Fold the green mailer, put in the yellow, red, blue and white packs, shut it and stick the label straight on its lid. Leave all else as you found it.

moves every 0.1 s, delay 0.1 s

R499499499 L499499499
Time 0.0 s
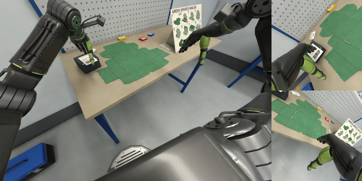C550 R562553347499600500462500593096t515488623i521606624m504606625r487607622l472604602e618556294 L440565364500600499539499408096t515512623i521394624m504394625r487393622l472396602e411553286 E477550

R499497499 L500497499
R500491498e500494500 L500492498e501493500
R500484498e499489501 L500485498e500486500
R499479499e499483502 L499478498e500479500
R498475499e501474498 L499475499e502477501
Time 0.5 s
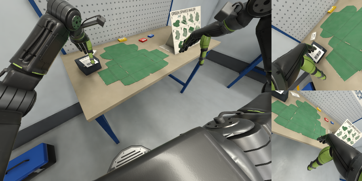C550 R562553347499600500462500593096t515488623i521606624m504606625r487607622l472604602e618557294 L440565364500600499539499408096t515512623i521394624m504394625r487393622l472396602e411554286 E477550

R499471499e502469496 L499472499e502475501
R500474498e501476499 L500474498e501476501
R500479498e499483501 L499480498e501481500
R499481499e499484501 L499481499e501482500
R499478499e500480501 L500478499e501479500
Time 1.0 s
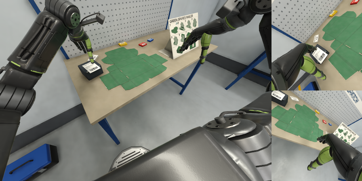C550 R562551347499600500462500593096t515488623i521606624m504606625r487607622l472604602e619554293 L439564364500600499539499408096t515512623i521394624m504394625r487393622l472396602e411553286 E477550

R499478499e500480500 L500478499e501478500
R499479498e500482500 L499480498e501481500
R499480498e500483501 L499479498e501481500
R499480498e499484501 L499480498e501481500
R500480499e499483501 L499480498e500480500
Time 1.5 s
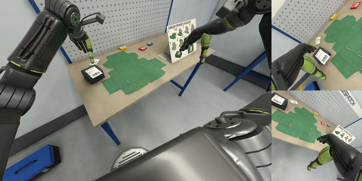C550 R562551347499600500462500593096t515488623i521606624m504606625r487607622l472604602e619554293 L440563364500600499539499408096t515512623i521394624m504394625r487393622l472396602e411552286 E477550

R500482499e498487503 L499482499e500481500
R499487498e498494504 L500488499e501486500
L500495498
hold
R500498498
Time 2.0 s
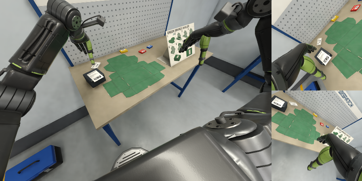C550 R562553347499600500462500593096t515488623i521606624m504606625r487607622l472604602e618556294 L440565364500600499539499408096t515512623i521394624m504394625r487393622l472396602e411552285 E477550

hold
hold
hold
B500497501
B500490503
B501483506
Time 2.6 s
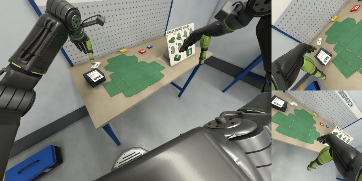C550 R562552347500600500462500593096t515488623i521606624m504606625r487607622l472604602e619556295 L440565364500600499539499408096t515512623i521394624m504394625r487393622l472396602e413552286 E477550

L503498500 B502477508
B502470510
B502464512
B502459514
B502455516
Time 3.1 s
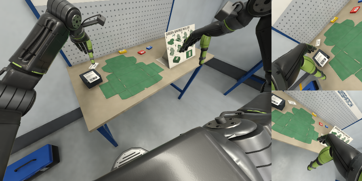C550 R562553347499600500462500593096t515488623i521606624m504606625r487607622l472604602e619556294 L440565364500600499539499408096t515512623i521394624m504394625r487393622l472396602e412552286 E477550

B503451517
B503448518
B503445518
B503443519
B504442520
